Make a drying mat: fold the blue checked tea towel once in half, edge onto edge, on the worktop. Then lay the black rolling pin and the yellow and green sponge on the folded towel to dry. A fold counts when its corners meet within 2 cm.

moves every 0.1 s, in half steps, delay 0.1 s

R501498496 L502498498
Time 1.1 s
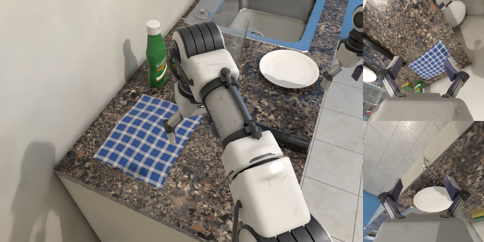C550 R612663421500600500406500465096e639624348 L506631350500600500406500465096e532601280

L502500498
R501496496
R502492498e497500507 Le499494504
R502486498e497494507
R501482496e497490507 Le500480500
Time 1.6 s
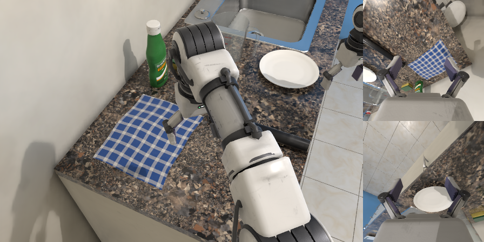C550 R612662421500600500406500465096e639624348 L506631351500600500406500465096e532600280

R501478496e497490507 Le500480500
R499474496e497486507 Le500476500
R502472498e497480507 Le500472500
R502468498e497476507 Le500468500
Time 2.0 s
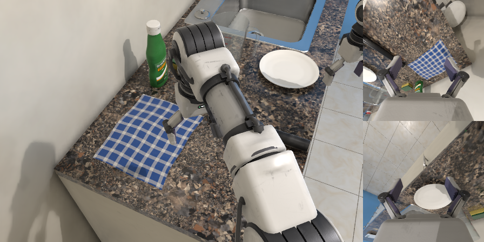C550 R612658421500600500406500465096e639620348 L506631351500600500406500465096e533595278

R501464496e497474507 Le500464500
R501462496e497470507 Le500462500
R501460496e497470507 Le500460500
R502456498e497466507 Le498458502
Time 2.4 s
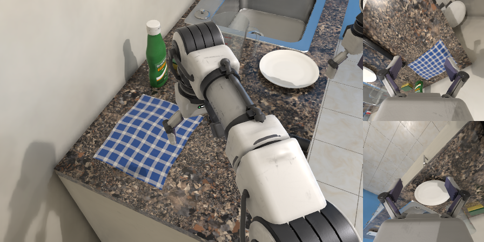C550 R612651421500600500406500465096e639613348 L506631351500600500406500465096e533587277

R502454498e497464507 Le498458502
R501452496e497464507 Le497458505
R501454496e497468507 Le497460507
R501452496e497468509 L500500498e497460507
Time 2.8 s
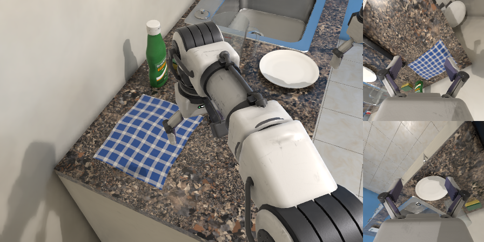C550 R612642421500600500406500465096e639604348 L506631351500600500406500465096e534578276

R502450498e497468509 Le497460509
R501450496e497466509 Le495460509
R501452496e497468509 L501498496e495462509
R501452496e497470509 Le496462511
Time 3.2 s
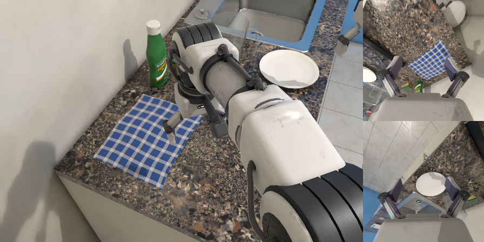C550 R612632421500600500406500465096e639595348 L506631351500600499406500465096e533569277

R501452496e497470509 Le496464513
R501456496e497468507 Le496464513
R501458496e497468507 Le495466515
R501458496e497468507 L502496498e495466515
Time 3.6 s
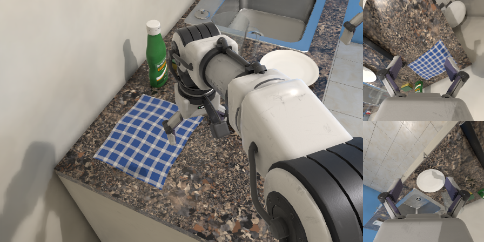C550 R612623421500600500406500465096e639586348 L506631350500600500406500465096e533561277

R501460496e497466507 Le495466515
R501464496e499464504 Le495466517
R501466496e499464504 Le493468517
R501468496e499472506 Le495474515
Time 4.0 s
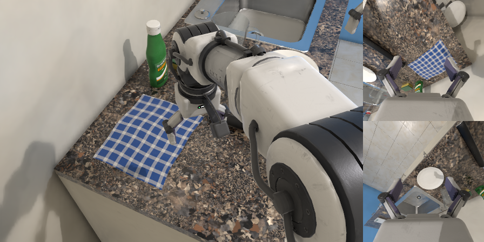C550 R612615421500600500406500465096e639577348 L506631350500600500406500465096e532553279

R501472496e497482507 Le494480513
R501478496e497488509 Le494486513
R501480496e497492509
R501484496e497496509
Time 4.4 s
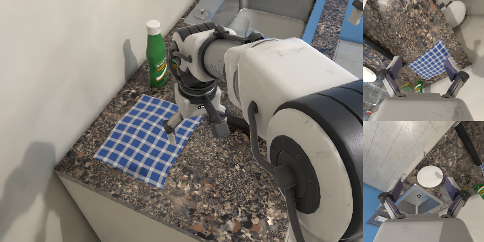C550 R612609421500600500406500465096e639570348 L506631350500600500406500465096e532547281

R501488496e497502509 L502496498
Re497506509
hold
hold
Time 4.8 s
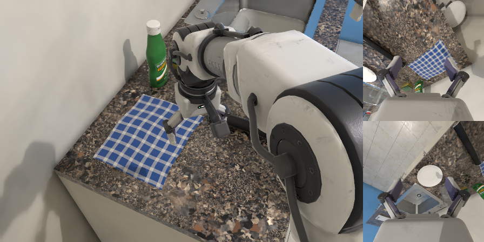C550 R612607421500600500406500465096e639568348 L506631351500600500406500465096e532546282

L502518532504496501460
L502538569507490503460
L503558599509486505460
R502500500 L505564613511486506460
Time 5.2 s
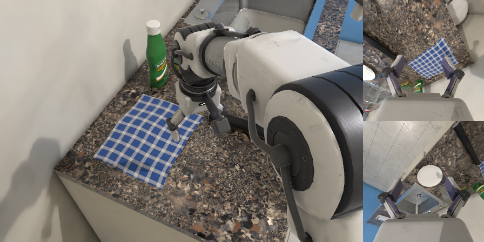C550 R612607420500600500406500465096e639568348 L506634357499600502407500462075e532549287

L506566617513486506477
L506566615513486506500
L505564613513486506500
L505568613515484505500
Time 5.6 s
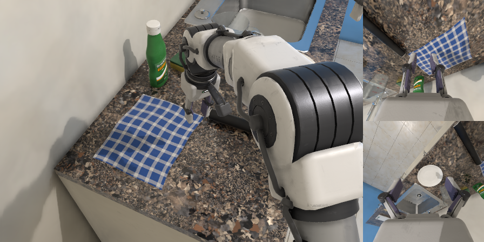C550 R612607421500600500406500465096e639568348 L507648380495600507412499453032e533565305

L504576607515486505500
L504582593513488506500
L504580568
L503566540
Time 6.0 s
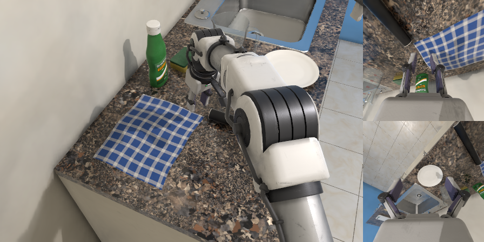C550 R612607421500600500406500465096e639568347 L508663402490599514417499445032e532588320

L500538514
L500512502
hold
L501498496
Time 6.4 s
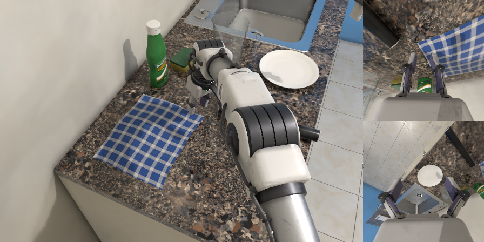C550 R612607421500600500406500465096e640567347 L508672408489598515417500444032e531599324

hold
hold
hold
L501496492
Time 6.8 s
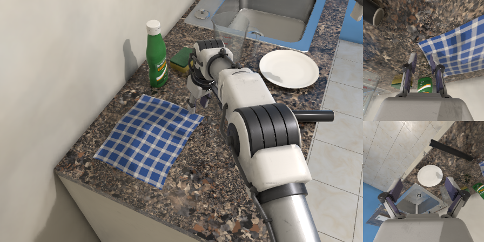C550 R612607421500600500406500465096e639568348 L508672408489598516417500444032e531600324

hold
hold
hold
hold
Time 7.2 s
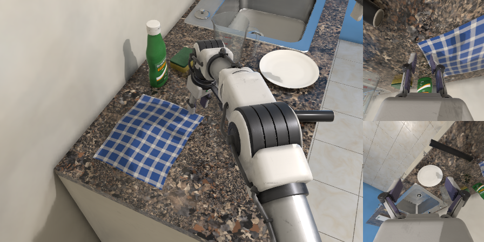C550 R612607421500600500406500465096e639568348 L508672407489598516417500444032e531598323

L503514493498520498500
L507530491493538497500
L506538489493540495500
L505536491495528497500
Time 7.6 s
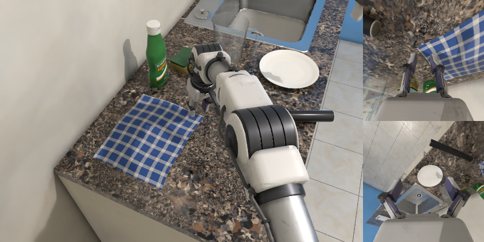C550 R612607421500600500406500465096e639568348 L509676407493599515409500458032e531601324

L503528493498514498500
L501518496
L501508496
hold
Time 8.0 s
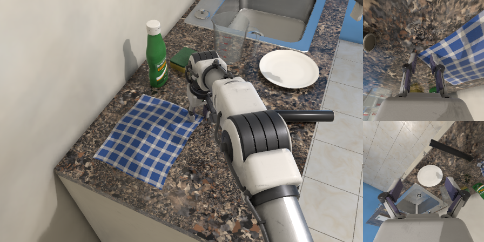C550 R612607421500600500406500465096e639568348 L509681407495599513406500467032e529605325

hold
hold
L501502494500500500468
hold
hold
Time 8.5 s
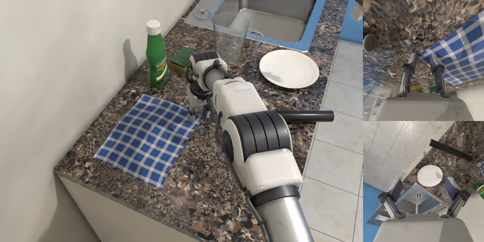C550 R613607421500600500406500465096e639568348 L509681406495599513406500467027e530605325

hold
hold
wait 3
L482472491502496500500
L461446486502494500500
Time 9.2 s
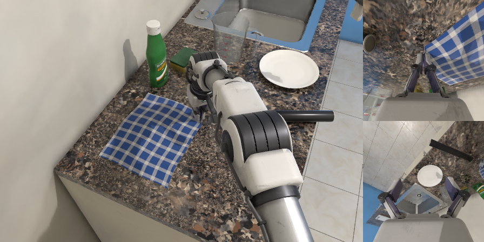C550 R612607421500600500406500465096e639568348 L509681406495599513406500467002e530605325

L443424477504490499500
L440424470504488499500
L436426460504486499500
L435438450500482498500
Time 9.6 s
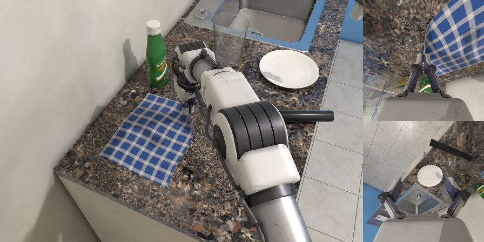C550 R612607421500600500406500465096e639568348 L499669403495599516408501461002e525595321

L432456439495472497500
L433474428489462494500
L435490420484458493500
L437500416484456491500
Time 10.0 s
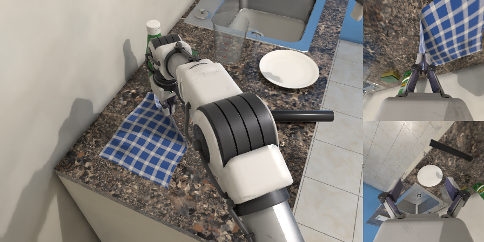C550 R612607421500600500406500465096e639568348 L486660392495599513416503445002e517585313

L437508416484458491500
L431506419486460492500
L430506423491464495500
L434508424496466499500
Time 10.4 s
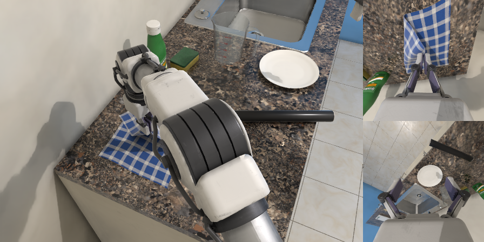C550 R612607421500600500406500465096e639568348 L472660376500600502436502424002e506581306

L461514430498458500500
L493522436498448502500
L522528452498450502500
L539528465498456500500
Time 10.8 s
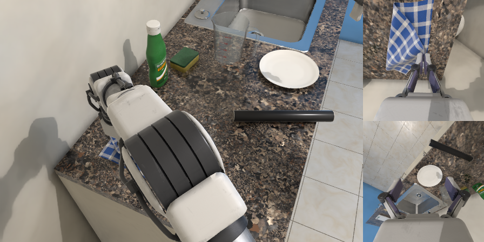C550 R612607421500600500406500465096e639568348 L464664362500600501461501408002e498576297

L546528474498464500500
L549528477498468500500
L551528479500470498500
L553528481500472498500
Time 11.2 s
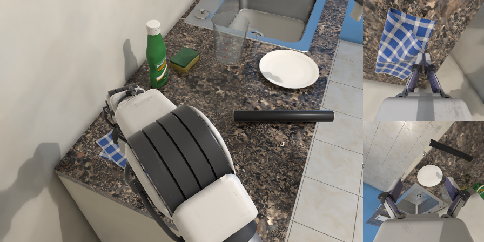C550 R612607421500600500406500465096e639568348 L472670356499600500487500401002e501572296

L551526481500474498500
L550526483500474500500
L542520487502478500500
L532516488502484500500
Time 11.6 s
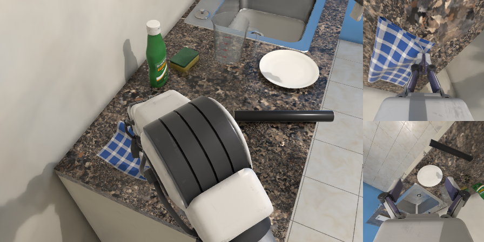C550 R612607421500600500406500465096e639568348 L482676353500600500507500400002e505570297

L517506493
hold
hold
hold
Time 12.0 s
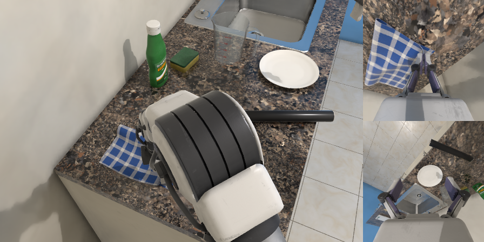C550 R612607421500600500406500465096e639568348 L486678352500600501514501401002e507569298

hold
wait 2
L504498499
hold
hold
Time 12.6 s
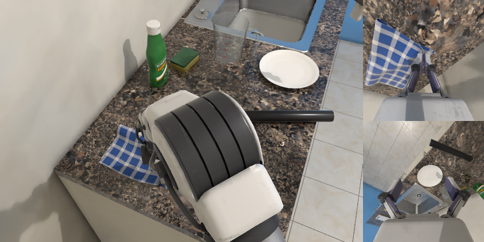C550 R612607421500600500406500465096e639568348 L486678352500600501513501401002e507569298

hold
L502498498500500500528
hold
hold
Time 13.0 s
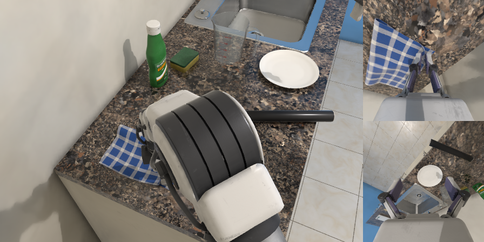C550 R612607421500600500406500465096e639568348 L486678352500600500513500401018e508569298

hold
L501502494
L502508486
L504510475
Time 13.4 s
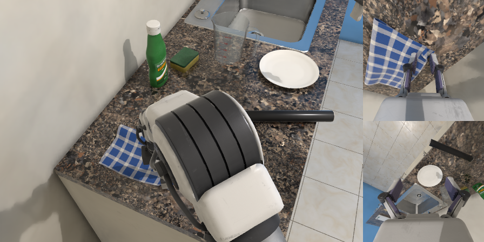C550 R612607421500600500406500465096e639568348 L486679351500600500513500401030e507569298

L506506466
L508502462
L508500462
L504500467
